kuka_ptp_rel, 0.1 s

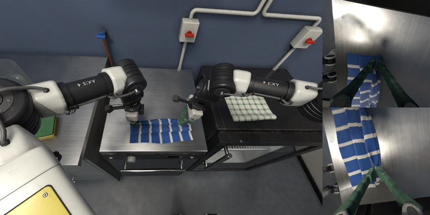R joints 134 -5 -102 73 -67 15 -99, 594 98 857, 0 22 -97, 100 0 0, 3. L joints 145 41 -117 103 -73 11 60, 581 326 855, 0 1 -100, 100 0 0, 3. Torso joints 318. Camera 258 252 1498, 54 -7 -84, -2 -100 7

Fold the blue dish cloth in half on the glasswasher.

R: GRIP(4.4)
L: GRIP(0.0)
